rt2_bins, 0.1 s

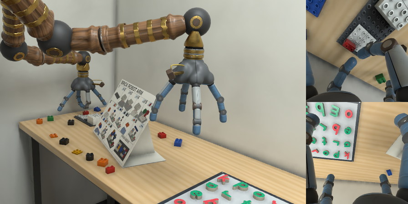R 631 26 269, 0 0 -100, 0 100 0, 195, tips 0 -110 179, 109 0 179, 0 109 179, -109 0 179. L 204 828 59, 0 1 -100, 53 -84 -1, 9, tips 0 14 163, 136 0 165, 0 -14 162, -136 0 165. Base. Camera 429 -851 540, 10 96 -25, 99 -9 5

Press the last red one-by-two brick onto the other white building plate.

0 128 128 128 128 128 128 0 128 128 128 128 128 128 128 128 128 128 128 128 118 114 131 128 128 120 214 128 128 128 129 128 127 128 128 128 126 128 126 128 128 128
